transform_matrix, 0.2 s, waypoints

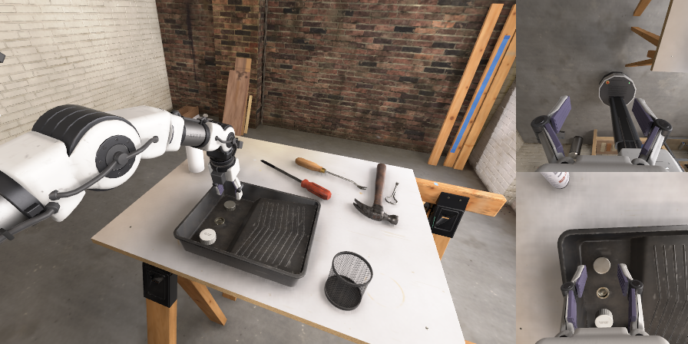R 790 -304 68, 24 0 -97, 0 -100 0, 51. L 564 248 305, 0 0 -100, 0 -100 0, 96. Camera 250 -576 545, 79 27 -55, 34 -94 3
right matrix: 0.970 0.003 0.242 0.790 0.003 -1.000 0.001 -0.304 0.242 0.000 -0.970 0.068; gripper: 0.051
left matrix: 1.000 0.000 -0.002 0.564 0.000 -1.000 0.000 0.248 -0.002 0.000 -1.000 0.305; gripper: 0.096

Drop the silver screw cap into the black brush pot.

right matrix: 0.970 0.003 0.242 0.789 0.003 -1.000 0.001 -0.304 0.242 0.000 -0.970 0.067
left matrix: 1.000 0.000 -0.001 0.564 0.000 -1.000 0.000 0.248 -0.001 0.000 -1.000 0.305
